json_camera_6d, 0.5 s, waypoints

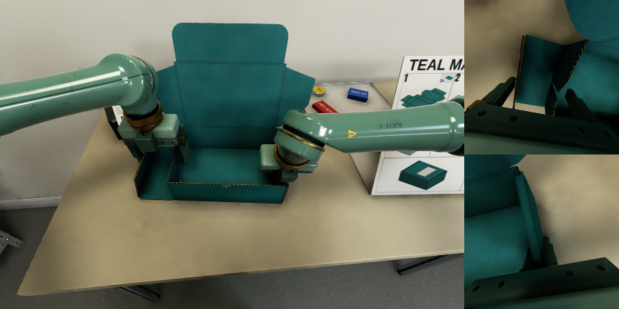R 114 43 535, 1 35 94, 100 3 -2, 9. L -163 11 515, 4 64 76, 100 0 -5, 100. Base. Head 0 50. Camera 455, 0 -64 -77
{"right": {"position": [0.114, 0.043, 0.535], "rotation": [0.033, -0.936, 0.349, 0.999, 0.028, -0.017], "gripper": 0.009}, "left": {"position": [-0.163, 0.011, 0.515], "rotation": [0.026, -0.764, 0.644, 0.999, -0.005, -0.046], "gripper": 0.100}, "base": [0.000, 0.000, 0.000], "head": [0.001, 0.873]}

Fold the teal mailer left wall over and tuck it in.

{"right": {"position": [0.114, 0.050, 0.543], "rotation": [0.030, -0.942, 0.336, 1.000, 0.026, -0.016], "gripper": 0.008}, "left": {"position": [-0.175, 0.031, 0.542], "rotation": [0.025, -0.764, 0.645, 0.999, -0.006, -0.047], "gripper": 0.101}, "base": [0.000, 0.000, 0.000], "head": [0.001, 0.873]}
